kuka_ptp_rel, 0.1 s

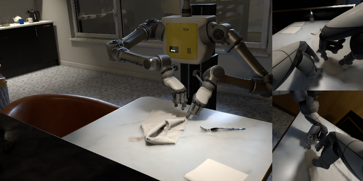R joints 79 17 -74 83 -108 49 -168, 516 218 48, 1 2 -100, 32 95 2, 17, tips 15 27 134, 16 75 136, 6 47 80, -11 44 71. L joints 2 49 -22 137 21 -72 82, 516 268 16, 16 -46 -87, -93 -37 3, 13, tips 15 -30 134, 17 -71 135, 7 -47 80, -11 -43 72. Torso joints 602. Camera 1631 878 588, -72 -61 -33, -62 78 -6

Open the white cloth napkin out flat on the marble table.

R: PTP_REL {A1 -0.27, A2 -0.34, A3 -0.28, A4 -0.36, A5 -0.32, A6 -0.34, A7 0.00}
R: GRIP(19.0)
